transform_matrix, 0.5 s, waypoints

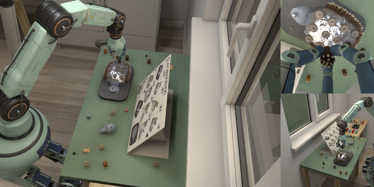R 301 444 171, 0 -1 -100, 8 100 -1, 13, tips 0 -14 146, 13 6 147, -12 8 145. Base. Camera 545 -599 1210, -7 62 -78, 99 14 2
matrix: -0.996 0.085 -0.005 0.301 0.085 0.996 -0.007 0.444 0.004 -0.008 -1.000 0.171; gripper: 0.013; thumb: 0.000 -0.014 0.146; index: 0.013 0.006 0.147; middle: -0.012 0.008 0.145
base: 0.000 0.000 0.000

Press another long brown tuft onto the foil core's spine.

matrix: -0.996 0.085 0.002 0.300 0.085 0.996 0.000 0.473 -0.002 0.000 -1.000 0.124; gripper: 0.000; thumb: 0.001 0.001 0.138; index: -0.006 -0.005 0.135; middle: 0.003 -0.002 0.135
